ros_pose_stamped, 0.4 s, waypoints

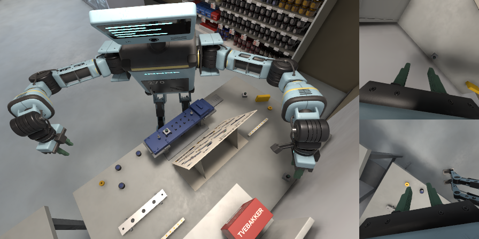R 498 -426 243, 0 0 -100, -100 1 0, 38. L 620 515 241, 27 17 -95, -93 31 -21, 46. Base. Camera 805 117 887, -56 -5 -83, 1 100 -7
right_pose: {position: {x: 0.4984, y: -0.4263, z: 0.2426}, orientation: {x: -0.703, y: 0.712, z: -0.001, w: 0.000}}
right_gripper: {position: 0.0377}
left_pose: {position: {x: 0.6197, y: 0.5153, z: 0.2408}, orientation: {x: -0.585, y: 0.794, z: -0.011, w: 0.163}}
left_gripper: {position: 0.0457}
base: {forward: 0.0000, left: 0.0000, turn_left: 0.000}

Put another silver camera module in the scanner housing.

right_pose: {position: {x: 0.4985, y: -0.4262, z: 0.2427}, orientation: {x: -0.703, y: 0.712, z: -0.001, w: 0.000}}
left_pose: {position: {x: 0.5888, y: 0.5853, z: 0.1130}, orientation: {x: -0.410, y: 0.899, z: 0.064, w: 0.136}}
base: {forward: 0.0000, left: -0.0004, turn_left: 0.000}
